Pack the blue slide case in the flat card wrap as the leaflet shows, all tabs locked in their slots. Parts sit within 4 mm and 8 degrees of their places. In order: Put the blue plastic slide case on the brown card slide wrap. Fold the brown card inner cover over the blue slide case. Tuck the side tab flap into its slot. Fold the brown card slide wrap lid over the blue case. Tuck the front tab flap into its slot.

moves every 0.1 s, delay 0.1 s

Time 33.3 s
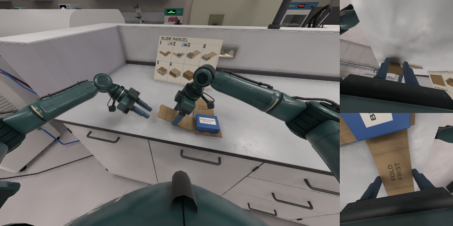C543 R505588342454589507488501401083e593554298 L477588346576564491512500599036e389559293

R507490499501500514500 L522498497500500499500
R508490499502500513500 L526496497
R508491499502500513500 L529494497500500499500
R507492499501500513500e516508486 L531492497
R507493499501500512500 L531490497500500499500
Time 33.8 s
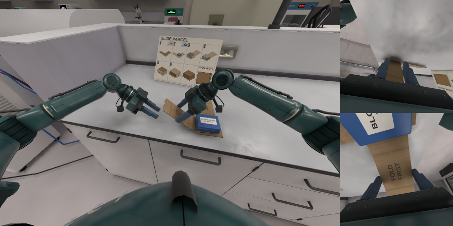C543 R508583342434575509488501401083e603559290 L489586345577563491512500599036e395560298

R507493499501500511500 L531487497e515495513
R506494499501500510500 L527485497500500499500e514493512
R506494500501500509500 L524484498e514495511
R505496500501500507500 L518487498500500499500e510495508
R504497500500500506500 L514489499
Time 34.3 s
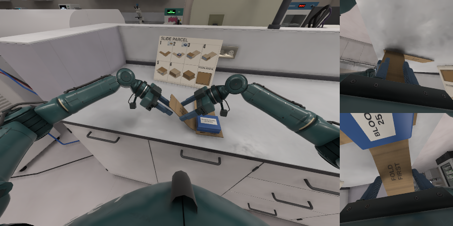C543 R512580342421561510488501401083e608563284 L504579343578562491512499599036e402558304

R503498500500500504500 L508493499
hold
hold
hold
R500500500500500500510
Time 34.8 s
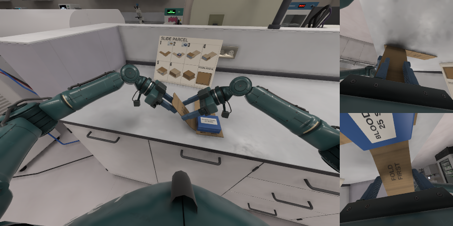C543 R513580342419557510488501401083e608564283 L507577343578562491512499599036e403557305

hold
hold
hold
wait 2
R507499499
R515498498
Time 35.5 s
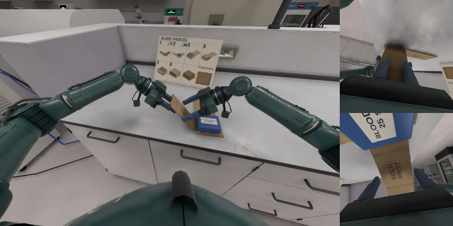C543 R514579341419557510488501401093e609564282 L506577343578562491512499599036e403557305

R523498496500500499500
R528498495
R532499495500500498500
R534500496
R536502496499499499500
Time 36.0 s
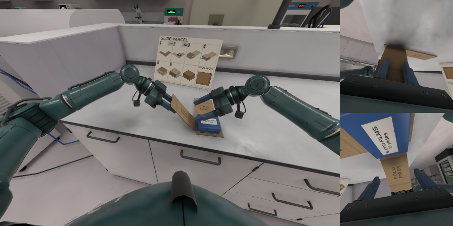C543 R529579339420559511487501401093e616563275 L506577343578562491512499599036e403557305

R538505496499499499500
R539508495500500498500
R538510495500500498500e514494480
R536513496e512493482
R533516498499500499500e508498485
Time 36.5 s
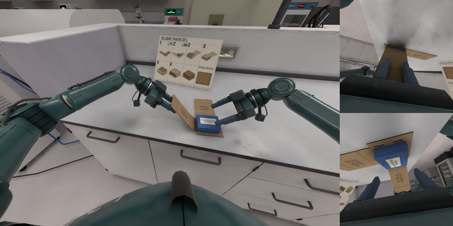C543 R548583337421561510488501401093e623560264 L506577343578562491512499599036e403557305

R528519498499500498500e506501486
R521521498500500498500
R513520498
R507517499500500499500
R503510499
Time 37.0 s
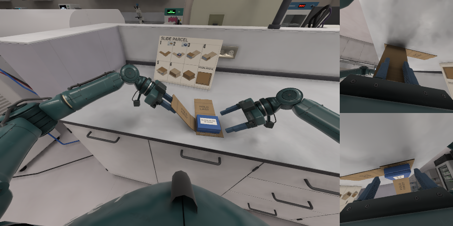C543 R558593336423563510488501401093e625562260 L506577343578562491512499599036e403557305

hold
hold
R500500500
R500500500500500500497
R498502500
R496503500500500500497
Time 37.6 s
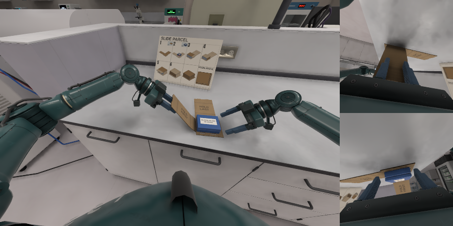C543 R558594336423563510488501401090e625562260 L506577343578562491512499599036e403557305

R495504501500500500497
R496503501500500500497
R496504501500500500497
R497504501500500500497
R497504501500500500497
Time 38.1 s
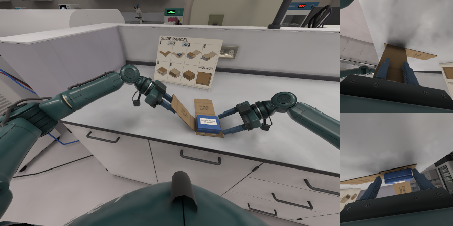C543 R556596336423563510488500401082e624563261 L506577343578562491512499599036e403557305

R498503500500500500497
R499502500500500500497
R500502500500500500497
R500502500500500500497
R500502500500500500497
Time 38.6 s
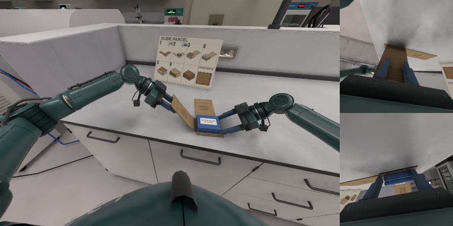C543 R555597336423563510488500401075e624564261 L506577343578562491512499599036e403557305

R500501500500500500497
R500501500500500500497
R500501500500500500497
R500502500500500500497
R500502500500500500497
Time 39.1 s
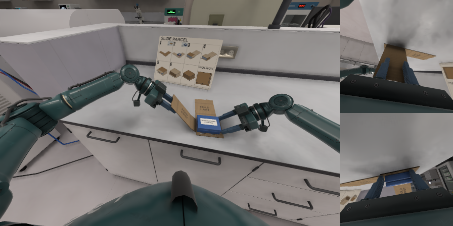C543 R555597336423563510488500401068e624564261 L506577343578562491512499599036e403557305

R500500500
R500500500500500500497
hold
R500500500500500500497
hold
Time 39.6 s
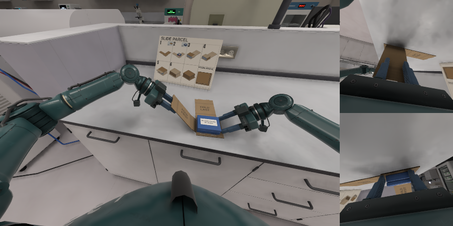C543 R555597337423563510488500401060e624564261 L506577343578562491512499599036e403557305

R500500500500500500497
hold
R500500500500500500497
hold
R500500500500500500497
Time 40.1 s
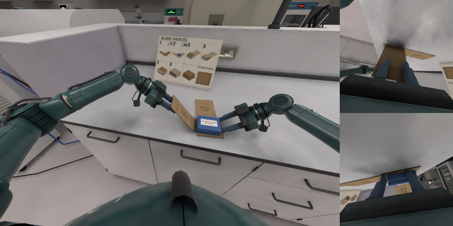C543 R555597337423563510488500401054e624564261 L506577343578562491512499599036e403557305

hold
R500500500500500500497
hold
R500500500500500500497
hold
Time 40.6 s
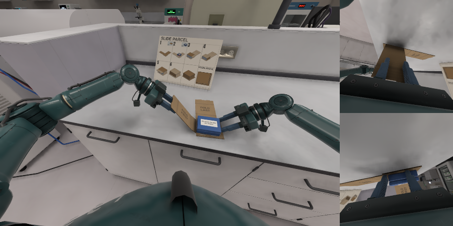C543 R555597337423563510488500401045e624564261 L506577343578562491512499599036e403557305

R500500500500500500497
hold
R500500500500500500497
hold
R500500499500500500497
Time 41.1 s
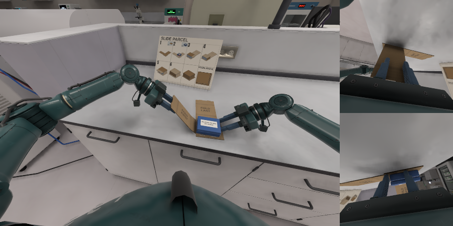C543 R555597337423563510488500401040e624564261 L506577343578562491512499599036e403557305

R502498500
R503496500
hold
R501499500
hold
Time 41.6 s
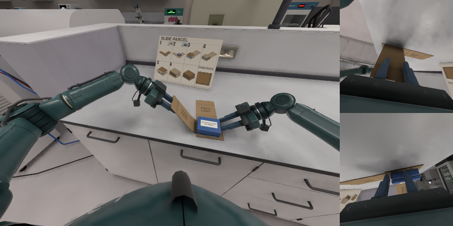C543 R556596337423563510488500401037e624564260 L506577343578562491512499599036e403557305

hold
R500500498500502500535
R500500496500504500500
R501499493499505500500
R501499491499506501500
R501499490499507501500
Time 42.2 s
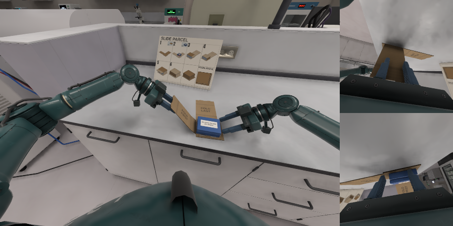C543 R557596334423563514481499402069e626562256 L506577343578562491512499599036e403557305

R501499490499507501500
R501499490499507501500
R501499491499507501500
R501500492499506501500
R500499494499504501500
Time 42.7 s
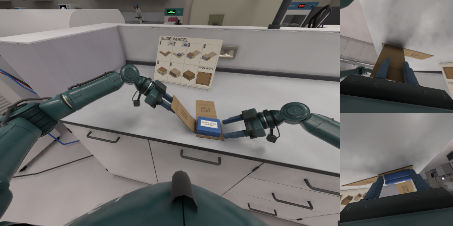C543 R557596329425562522470498405072e629559250 L506577343578562491512499599036e403557305

hold
R500500499500501500500
hold
hold
R498500501
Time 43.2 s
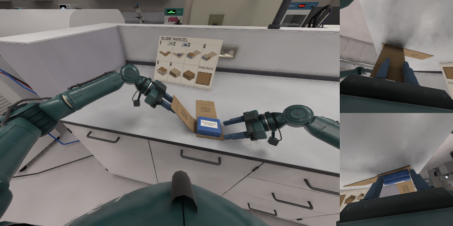C543 R557596328425562524467497406072e630558247 L506577343578562491512499599036e403557305

R495500501
R494500501
R494500501
R494501501
R494502502
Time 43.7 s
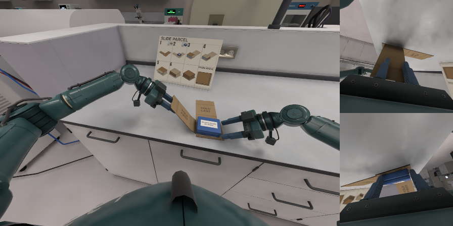C543 R554596329425562524467497406072e630559249 L506577343578562491512499599036e403557305

R496502503
R499502503
R500502502
hold
hold
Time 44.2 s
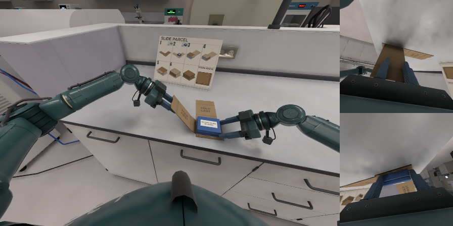C543 R553597330425561524467497406072e629560250 L506577343578562491512499599036e403557305

hold
hold
R500501500
R500502500
hold
hold
hold
R500501500
R500502500
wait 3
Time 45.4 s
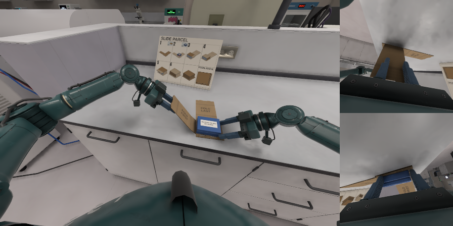C543 R553597330425561525467497406072e629560250 L506577343578562491512499599036e403557305

hold
hold
R500502500499500500496
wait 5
L503499500
L505497500500501500500
L507496499
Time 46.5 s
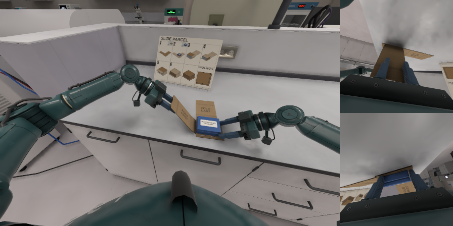C543 R553597330425561525467497406068e629560250 L507577343578562491512499599036e404557306

L508495499500501500500
L509494498500501500500
L511494498500501500500
L512494497500502500500
L512495497
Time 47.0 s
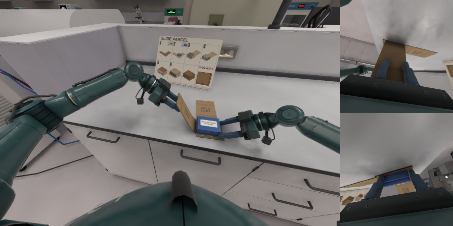C543 R553597330425561525467497406068e629560250 L512574342578562489514499599036e408556308

L513494498500501500500
L514495498500501500500
L516495498
L517496498
L517497497
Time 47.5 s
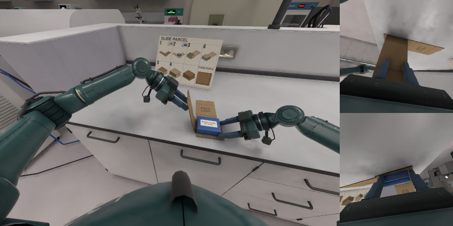C543 R553597330425561525467497406068e629560250 L518571341577562487517499599036e413555310

L517498496
L518499496e512496505
L519501496e512495505
L519502495e514498505
L519503496e514501504
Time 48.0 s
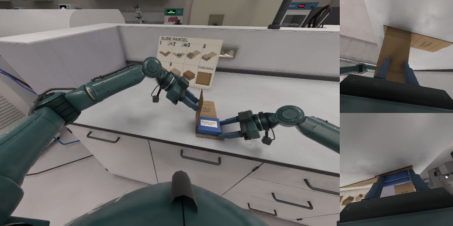C543 R553597330425561525467497406068e629560250 L528571338577562487517499599036e421553314

L518504496
L517505496
L516506497
L516507498
L515508498
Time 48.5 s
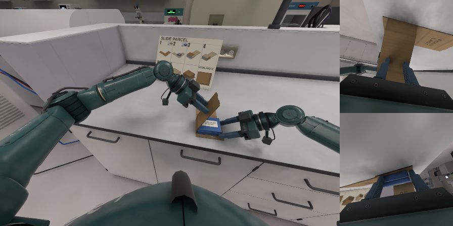C543 R553597330425561525467497406068e629560250 L537572337577562487517499599036e426554315

L513508498
L512509498
L511509498
L510510498
L508510499
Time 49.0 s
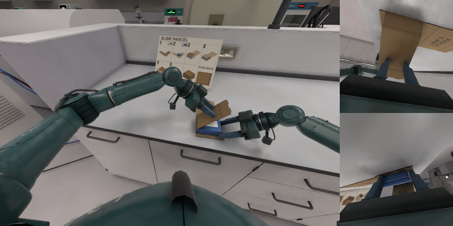C543 R553597330425561525467497406068e629560250 L544577335578562487517499599036e433556316

L506510500
L505509500
L504508500
L504507500
L502504500
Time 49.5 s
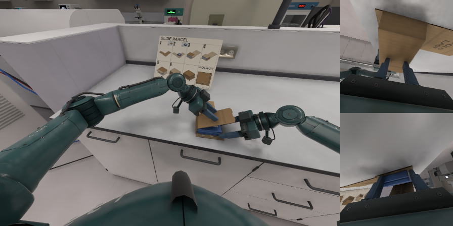C543 R553597330425561525467497406068e629560250 L547582335578562487517499599036e435558315

hold
hold
R500500499
R502498498
R508496497
R512496497
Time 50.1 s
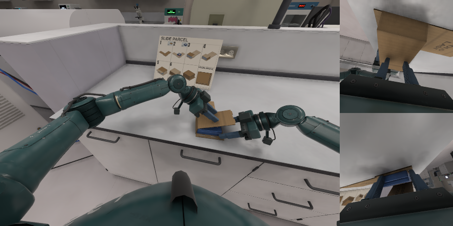C543 R554597330425561524467497406068e629560249 L547582335578562487517499599036e435559315

R510498498
R504499500
hold
hold
R502500500500499498468
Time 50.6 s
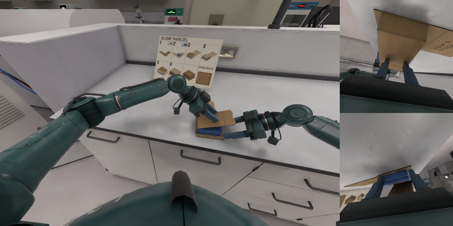C543 R557596329425561524467497406068e630558248 L547582335578562487517499599036e435559315

R504500500500499496500
R507500500500499496500
R508501500499498495500
R509501501499497494500 L501502500
R509500501499497493500 L501503499
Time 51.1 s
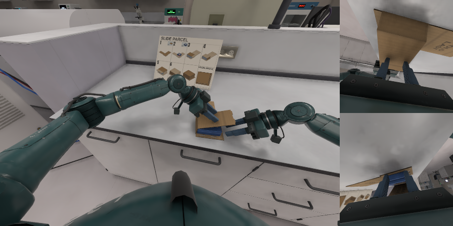C543 R560596329429567522469498405036e630557249 L547582335578562487517499599036e435559315

R510500501499497493500 L501505499
R510499501499497492500 L501505499
R510497501499496491500 L502506500e501500500
R510495501498496490500 L502506500e501500500
R509494501498496489500 L501506500e501501500
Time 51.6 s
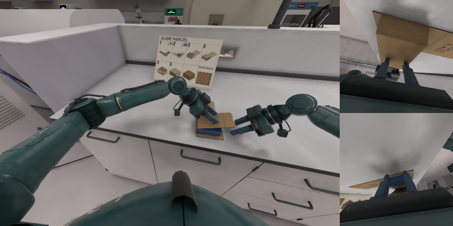C543 R565595329438577516475501403036e629556252 L548585335577562487517499599036e435559315

R508493501497496488500 L501507500
R506490501497496488500 L500507500
R504488501497497489500 L500506500
R501488501498497491500 L499505500
R498489501499498492500 L500504500
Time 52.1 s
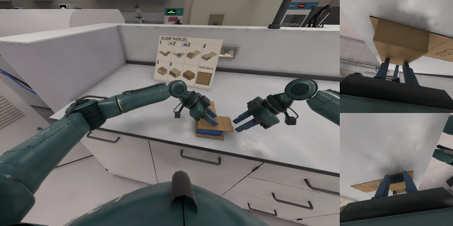C543 R568590330454588509482500402036e627555260 L548588335578562487517499599036e435561315

R495491502499499493500
R493494502499499495500
R491500502499499497500e496496510
R490505502500500498500e496499508
R492507502500500499500
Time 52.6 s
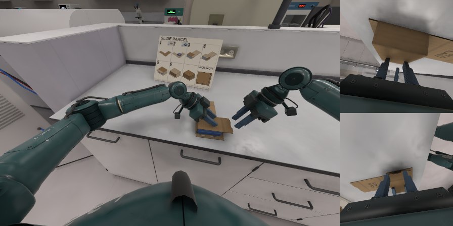C543 R565587331462592506484500401036e625553265 L548589335578562487517499599036e436561314

R494508501
R497509501
R499509500
R499508500
R499507500
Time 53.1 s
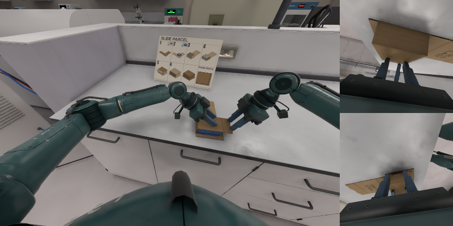C543 R563592331463593506484500401036e624555266 L548589335577562487517499599036e435561314

R498506500
R499506500
hold
hold
hold
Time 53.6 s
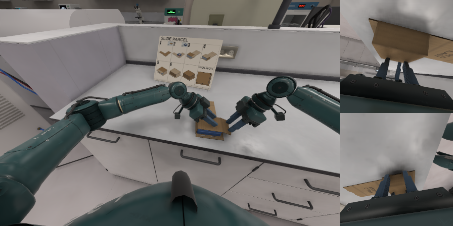C543 R563594331463593506484500401036e624556266 L548589335578562487517499599036e436561315

L500500499500500500540
L500500499500500500540
L501500499500500500540
L501500498500500500540
L501500498500500500538
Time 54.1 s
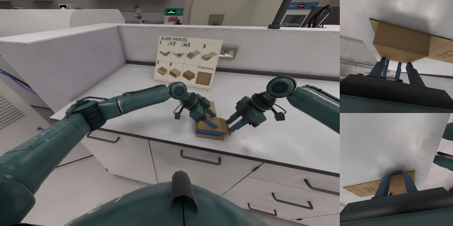C543 R563594331463593506484500401036e624556266 L548589334578562487517499599060e435561314

L501500499
L501500499
L502500498
hold
R500501500
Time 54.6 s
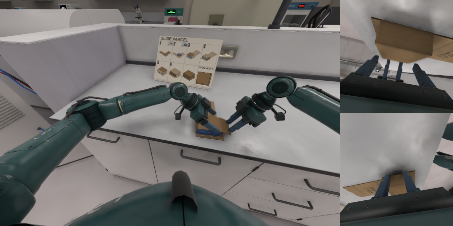C543 R563594331463593506484500401036e624556266 L549589333578562487517499599094e436561315

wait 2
L500503500
L501506500
L501508500
L502508500
L501505500
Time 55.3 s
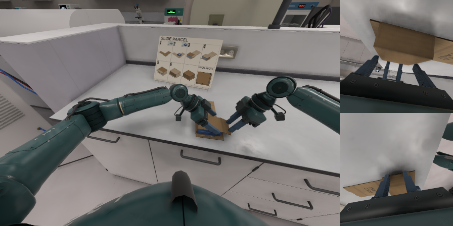C543 R563594331463593506484500401036e624556266 L549591333578562487517499599094e436563314

hold
hold
L500500500500500500496
hold
hold
L500500500500500500496
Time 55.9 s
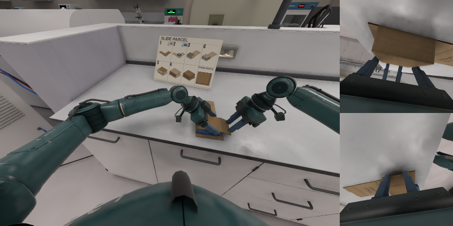C543 R563594331463593506484500401036e624556266 L549592333578562487517499599090e436563314

hold
L500500500500500500496
hold
L500500500500500500496
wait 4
R500502499
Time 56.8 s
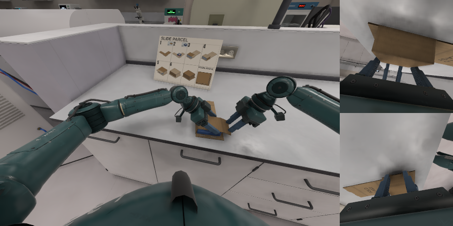C543 R563594331463593506484500401036e624556266 L549592333578562487517499599083e436563314

L500500500500500499500
R499503499 L500499500500500498500
R498503500 L500498501499500498500
R498503500 L500498501499500497500
R498502500 L500497501
